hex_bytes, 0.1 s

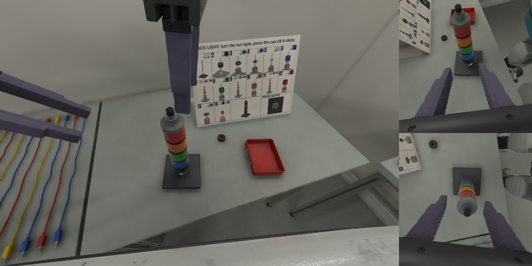R -22 164 220, -6 100 1, -12 0 -99, 66. L -223 209 186, 71 69 13, 17 1 -98, 48. Base. Head -5 52. Camera 487, 0 79 61, 100 0 0

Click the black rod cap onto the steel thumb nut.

8AD7D17FF80D7A985A7C68008008008008008009F7800800800800800
